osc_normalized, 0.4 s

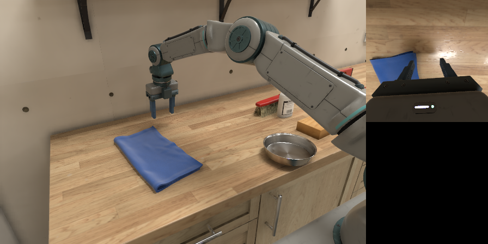R 763 138 69, 11 2 -99, 10 -99 -1, 67. Camera -39 426 442, 81 -38 -44, -44 -90 -5

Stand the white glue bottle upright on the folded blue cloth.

[-0.182, -0.523, 0.164, 0.007, 0.032, -0.090, -0.27]
